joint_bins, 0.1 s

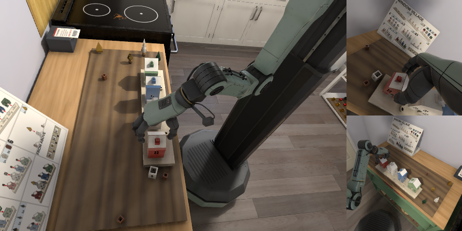R joints -8 1 119 -16 -87 28, 562 30 125, 2 4 -100, 92 -39 0, 74, tips 19 9 149, 31 102 150, 8 102 150, -13 49 79. Torso joints 755. Base. Camera 765 324 695, -41 -47 -78, -86 49 15

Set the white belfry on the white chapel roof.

128 130 133 128 121 126 164 128 128 128 128 128 128 128 128 128 128 128 128 128 128 128 128
